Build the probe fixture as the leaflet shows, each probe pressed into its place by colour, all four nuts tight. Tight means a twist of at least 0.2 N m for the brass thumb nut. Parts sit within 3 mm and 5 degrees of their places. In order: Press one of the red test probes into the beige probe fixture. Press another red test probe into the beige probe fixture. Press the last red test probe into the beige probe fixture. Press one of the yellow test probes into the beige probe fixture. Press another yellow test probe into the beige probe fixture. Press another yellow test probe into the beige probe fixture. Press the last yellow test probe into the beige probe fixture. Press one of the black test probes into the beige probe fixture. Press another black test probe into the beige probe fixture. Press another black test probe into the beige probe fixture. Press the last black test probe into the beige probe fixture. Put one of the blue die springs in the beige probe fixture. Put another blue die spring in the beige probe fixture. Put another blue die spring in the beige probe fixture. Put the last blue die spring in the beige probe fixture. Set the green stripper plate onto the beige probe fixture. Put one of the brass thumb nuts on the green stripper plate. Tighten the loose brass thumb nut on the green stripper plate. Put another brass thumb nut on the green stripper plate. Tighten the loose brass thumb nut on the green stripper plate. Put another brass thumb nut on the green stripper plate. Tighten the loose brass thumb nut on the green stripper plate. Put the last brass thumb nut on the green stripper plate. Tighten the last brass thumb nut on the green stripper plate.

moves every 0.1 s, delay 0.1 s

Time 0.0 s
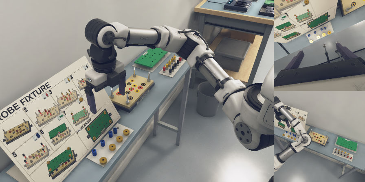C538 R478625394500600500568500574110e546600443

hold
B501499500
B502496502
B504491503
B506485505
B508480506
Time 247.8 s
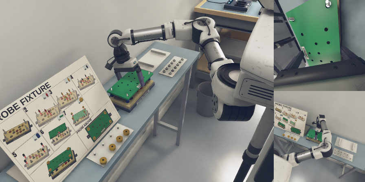C538 R494668474529594483419533548110e567602477

R498495500
R498495501
hold
hold
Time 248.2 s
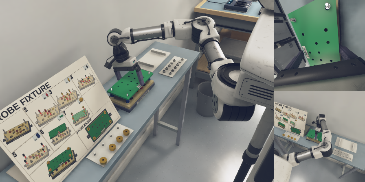C538 R493666474529594483419533548110e566601476

hold
R500499500
hold
hold
hold
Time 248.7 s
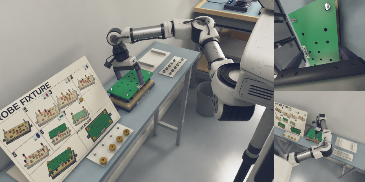C538 R493666474529594483419534548110e566601476

R499499501
R498497502501500502500
R496495503502500503500
R496493503503500505500
R495491502504500507500e510497500
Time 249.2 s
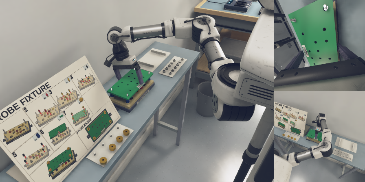C538 R492664475525596485417529548110e567600476

R496489501505500508500
R499487499505498509500
R501486498505495511500
R502485497506491512500
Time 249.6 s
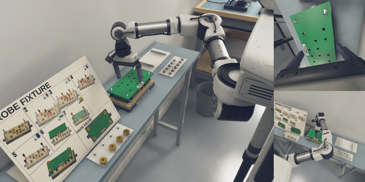C538 R491659475513599493413515547110e574597476

R503485497506489511500
R504489495504486508500
R503493493502484505500
R502497492500481503500
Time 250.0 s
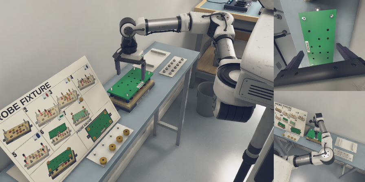C538 R493655473501600500405501530110e583595475

R501499492500481501500
R502499492500480500500
R501498492500480500500
R502498492500480500500
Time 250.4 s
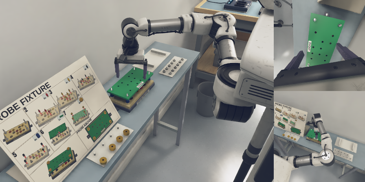C538 R493654470500600500400500503110e584597475

R502499491500481499500
R503499491500481499500
R503499491499480500500
R503500492499480500500
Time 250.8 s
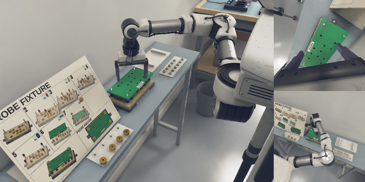C538 R494653466500600500403500475110e584598475

R502500492500481500500e501508502
R501500491500481500500
R501501489500481500500
R501501488500480500500
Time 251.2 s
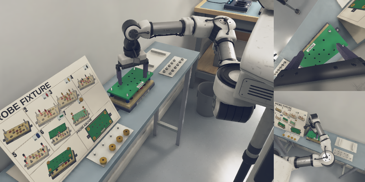C538 R495653463500600500414500449110e584601476

R500501488500480500460
R501500487500480500460
R501500487500481500460
R502500487500481500500
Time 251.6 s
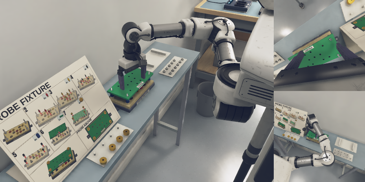C538 R496654457500600500431500427110e584602476

R502500488500481500500
R503500488500480500460
R502500488500480500460
R502500488500481500469
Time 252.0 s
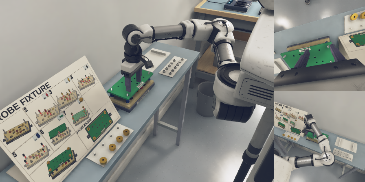C538 R496654453500600501454501411055e583604477

R502500489500481500500
R501500489499480500500
R500501488499480500500
R500502486500481500500
